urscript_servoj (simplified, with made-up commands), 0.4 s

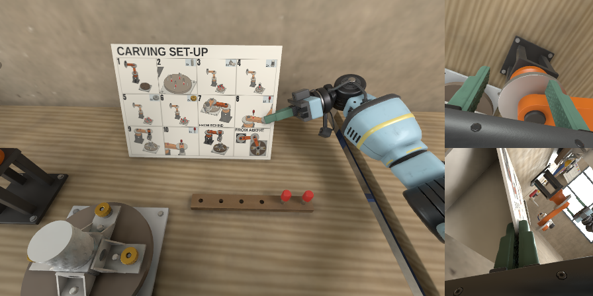R joints 88 27 -43 57 -59 85 -50, 615 -127 110, -14 95 -29, -87 2 50, 3. L joints 38 98 14 98 -78 110 -69, 383 555 264, 0 0 -100, 98 18 0, 72. Torso joints 350. Base. Head 0 50. Camera 210 0 467, 64 0 -77, 0 -100 0
right: servoj([1.5389, 0.4691, -0.7461, 1.0008, -1.0246, 1.4915, -0.8746])
right: rq_move(248)
left: servoj([0.6674, 1.7190, 0.2517, 1.7150, -1.3622, 1.9181, -1.2034])
left: rq_move(88)
set_torso([0.350])
set_base([0.000, 0.000, 0.0000])
set_head([-0.0006, 0.8729])

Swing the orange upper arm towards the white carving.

right: servoj([1.5393, 0.4690, -0.7479, 1.0020, -1.0292, 1.4903, -0.8777])
right: rq_move(255)
left: servoj([0.3430, 1.9900, 0.3128, 1.5181, -1.1692, 1.6752, -0.8047])
set_base([0.000, 0.000, -0.0001])
set_head([0.0015, 0.8730])
